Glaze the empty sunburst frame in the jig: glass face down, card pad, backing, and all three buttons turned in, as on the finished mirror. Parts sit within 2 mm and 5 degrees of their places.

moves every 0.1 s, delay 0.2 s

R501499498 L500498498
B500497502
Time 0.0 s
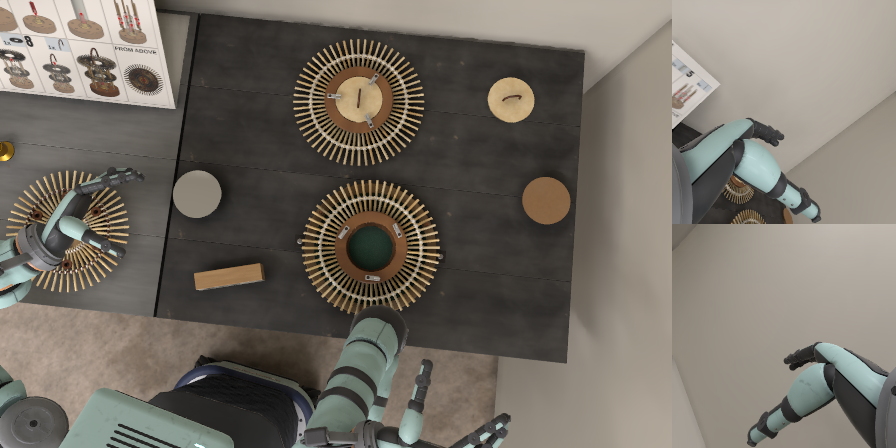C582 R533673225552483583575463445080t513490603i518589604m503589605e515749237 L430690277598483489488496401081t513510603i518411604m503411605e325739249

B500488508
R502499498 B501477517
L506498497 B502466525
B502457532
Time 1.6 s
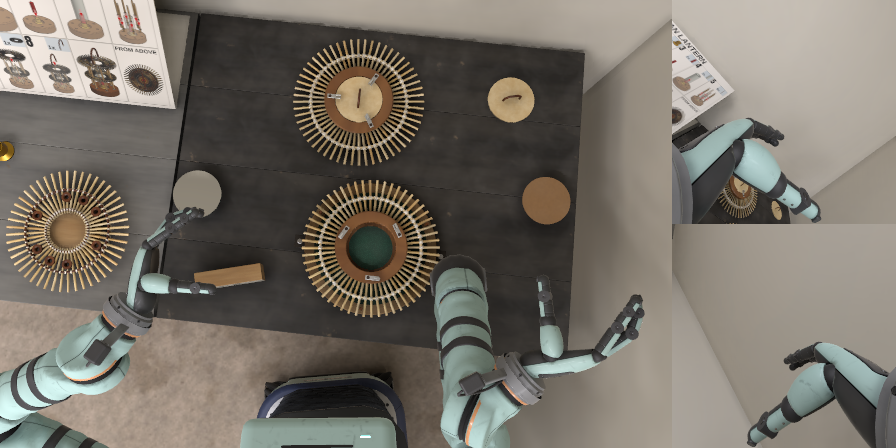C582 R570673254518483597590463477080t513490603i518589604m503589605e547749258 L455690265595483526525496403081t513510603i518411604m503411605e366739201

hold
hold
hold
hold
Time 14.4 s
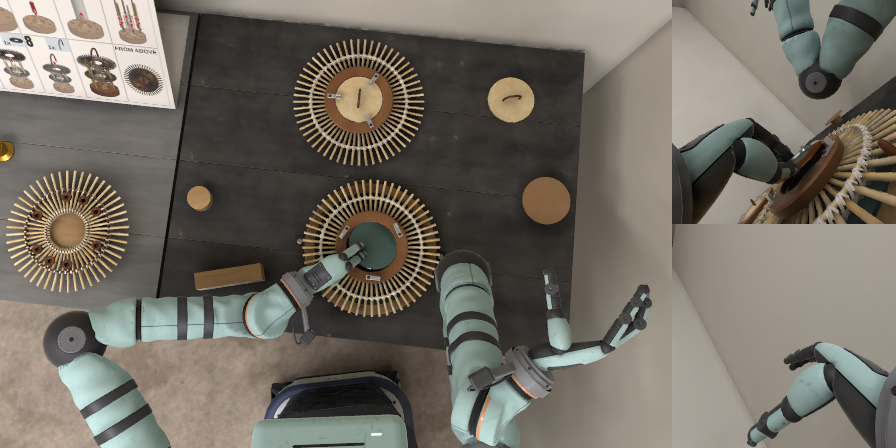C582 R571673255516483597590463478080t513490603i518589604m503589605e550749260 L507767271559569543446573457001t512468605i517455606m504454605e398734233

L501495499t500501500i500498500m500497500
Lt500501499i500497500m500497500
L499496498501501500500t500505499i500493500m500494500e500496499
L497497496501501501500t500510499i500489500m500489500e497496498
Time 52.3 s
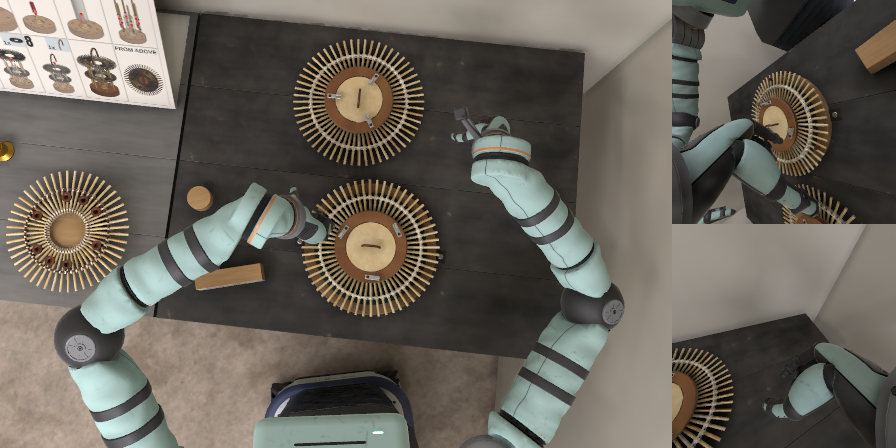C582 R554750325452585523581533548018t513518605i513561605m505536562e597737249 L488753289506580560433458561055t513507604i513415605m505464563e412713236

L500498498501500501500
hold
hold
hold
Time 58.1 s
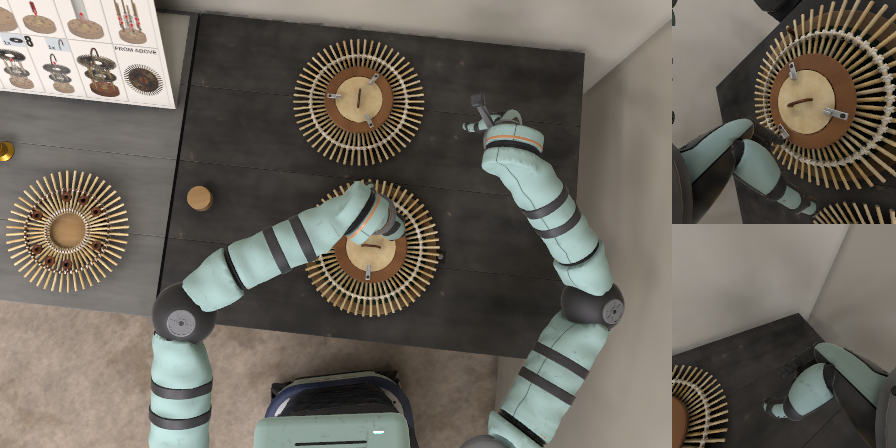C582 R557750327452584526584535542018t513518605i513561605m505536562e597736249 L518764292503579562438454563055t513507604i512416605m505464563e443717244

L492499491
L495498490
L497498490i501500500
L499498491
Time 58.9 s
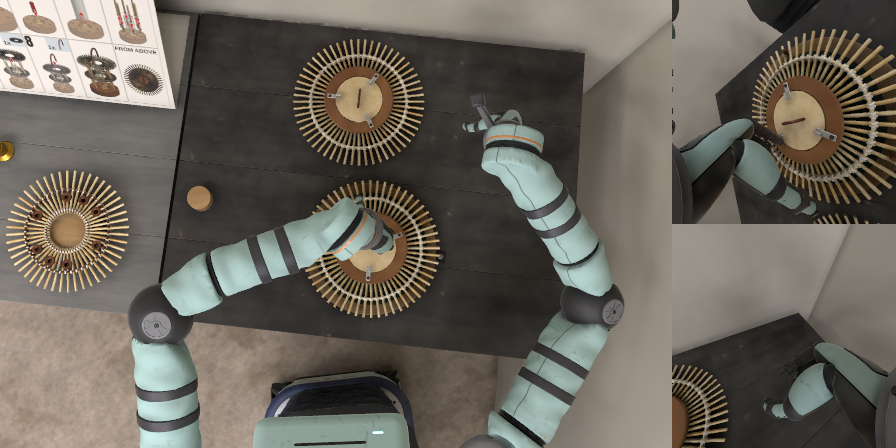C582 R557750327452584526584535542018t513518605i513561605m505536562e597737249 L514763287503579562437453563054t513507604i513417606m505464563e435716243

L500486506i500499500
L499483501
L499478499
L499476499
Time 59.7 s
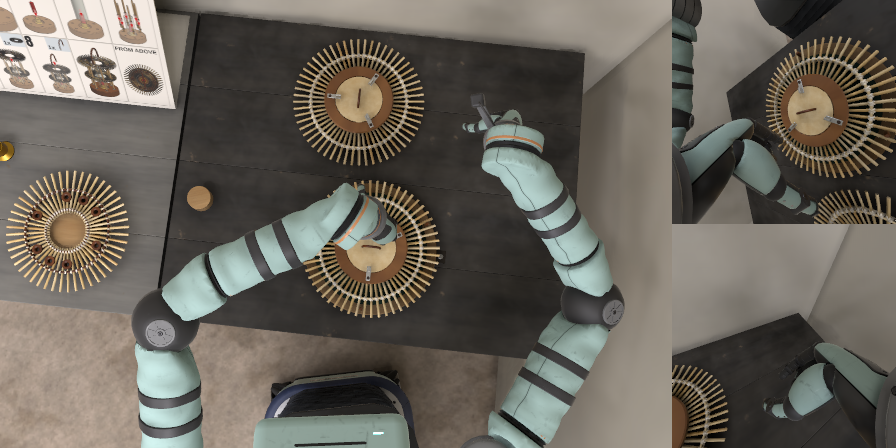C582 R557750327452584526584535542018t513518605i513561605m505536562e597736249 L514752290503579562438454563055t513507604i513415605m505464563e438711242

hold
L499499498
hold
L496495497
L491488495499498499500
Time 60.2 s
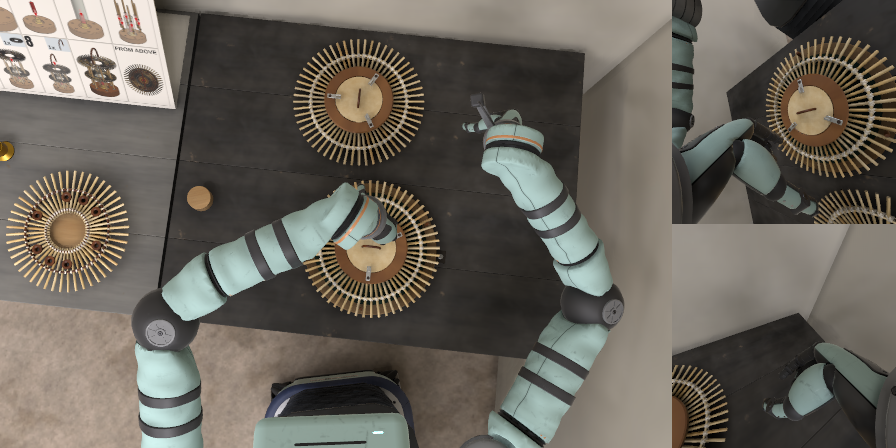C582 R557750327452584526584535542018t513518605i513561605m505536562e597736249 L514752290503579562438454563055t513507604i513415605m505464563e438711241

L482477491497496498500
L472463487496494496500
L465455484495492496500
L461451484494491496500
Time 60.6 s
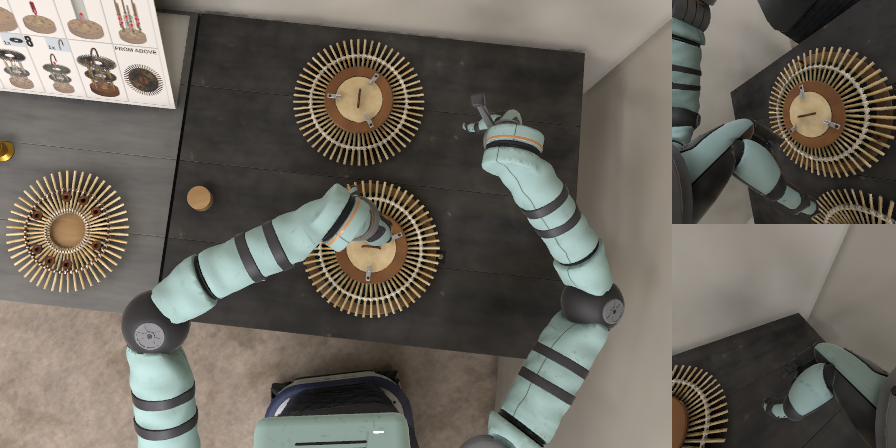C582 R557750327452584526584535542018t513518605i513561605m505536562e597736249 L509745287503580559434457561055t513507604i513415605m505464563e430706239

L461450485494491495500
L463452486493490494500
L469460490493490495500
L479472495494491495500
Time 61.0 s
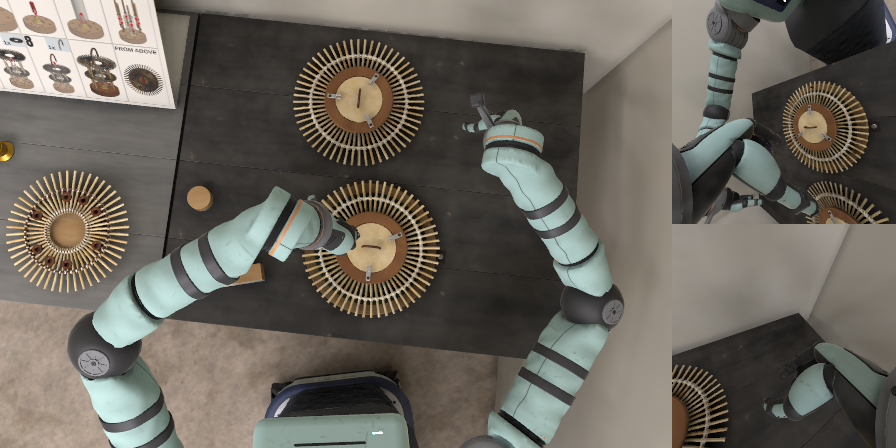C582 R557750327452584526584535542018t513518605i513561605m505536562e597737249 L492724280502585553423467554055t513507604i513415605m505464563e417698231

L489485498496493497500
L495494499498496499500
hold
L500498498
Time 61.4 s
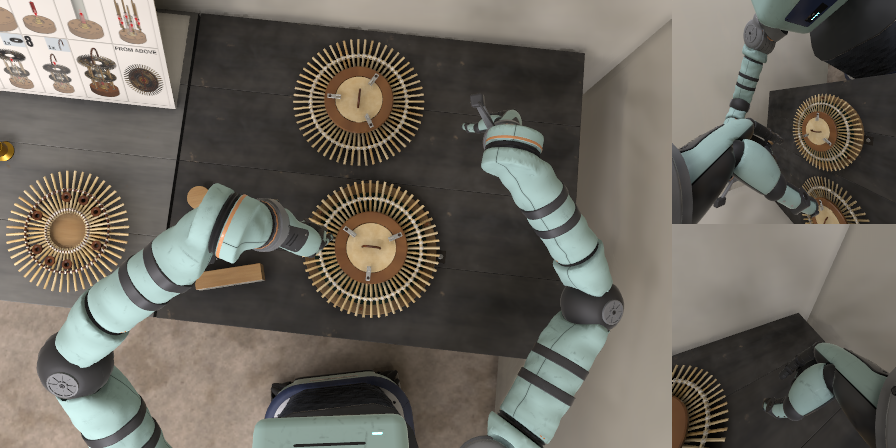C582 R557750327452584526584535542018t513518605i513561605m505536562e597737249 L484715279501588547415476547055t513507604i513415605m505464563e414696228

hold
hold
hold
hold
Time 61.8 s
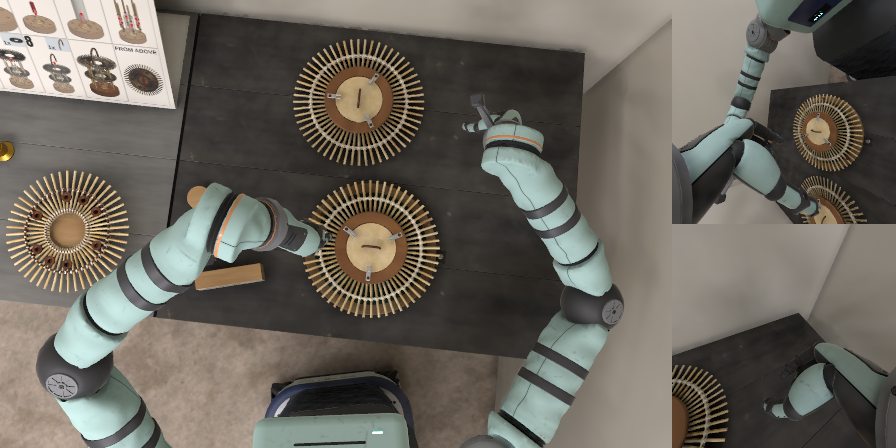C582 R557750327452584526584535542018t513518605i513561605m505536562e597737249 L484714279501589547415476546055t513507604i513415605m505464563e414696228

hold
hold
hold
hold
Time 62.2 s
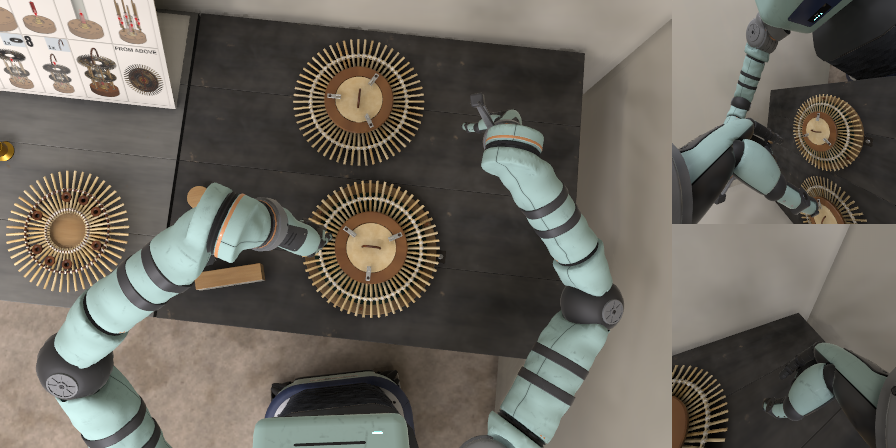C582 R557750327452584526584535542018t513518605i513561605m505536562e597737249 L484714279501589547415476546055t513507604i513415605m505464563e414696228

hold
hold
hold
hold
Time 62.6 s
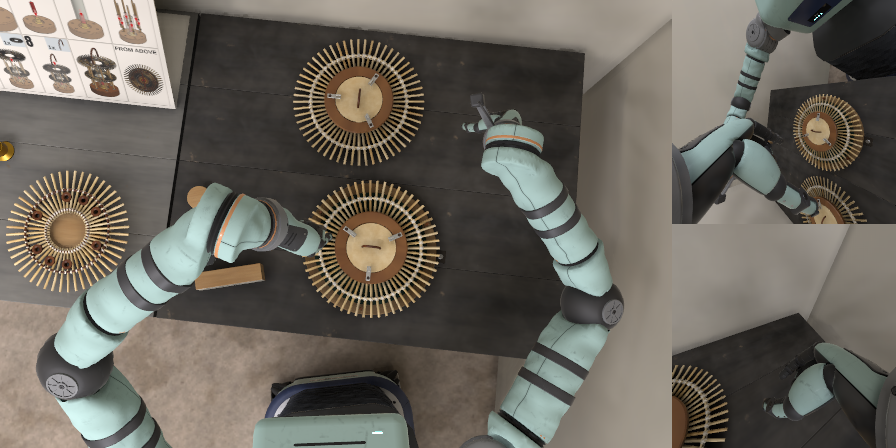C582 R557750327452584526584535542018t513518605i513561605m505536562e597737249 L485714279501588547415476546055t513507604i513415605m505464563e414696228

done
